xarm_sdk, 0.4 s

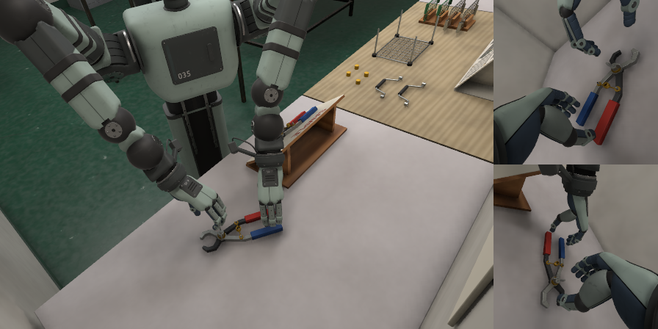R 482 -115 82, 0 -1 -100, 72 69 0, 43, tips 13 12 104, 18 67 105, 3 68 105, -11 68 102. L 507 18 44, -1 1 -100, -91 41 1, 45, tips 14 -11 105, 18 -70 106, 3 -68 106, -11 -68 102. Base. Camera 966 -157 675, -69 21 -69, 39 92 -11
right.set_servo_cartesian([482.1, -114.7, 81.5, -179.9, 0.4, 133.9])
right.set_gripper_position(458)
right.move_thumb(12.6, 11.6, 104.2)
right.move_index(17.7, 67.5, 105.4)
right.move_middle(3.3, 67.8, 105.3)
right.move_ring(-10.5, 67.8, 102.2)
left.set_servo_cartesian([507.2, 18.3, 44.5, 179.2, 0.4, -114.0])
left.set_gripper_position(479)
left.move_thumb(13.9, -11.0, 104.6)
left.move_index(18.3, -70.4, 105.9)
left.move_middle(2.9, -67.6, 105.8)
left.move_ring(-10.5, -67.8, 102.2)
base.move(0.0, 0.0, 0.0)

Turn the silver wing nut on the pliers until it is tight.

right.set_servo_cartesian([462.9, -160.3, 114.0, -179.9, 0.4, 134.0])
right.set_gripper_position(557)
right.move_thumb(12.5, 5.8, 104.2)
right.move_index(17.8, 72.6, 105.4)
right.move_middle(3.3, 72.9, 105.2)
right.move_ring(-10.5, 72.8, 102.3)
left.set_servo_cartesian([511.5, 43.3, 86.3, 179.1, 0.4, -113.9])
left.set_gripper_position(568)
left.move_thumb(12.5, -5.2, 104.6)
left.move_index(17.7, -72.7, 105.8)
left.move_middle(3.0, -73.7, 105.8)
left.move_ring(-10.5, -73.8, 102.3)
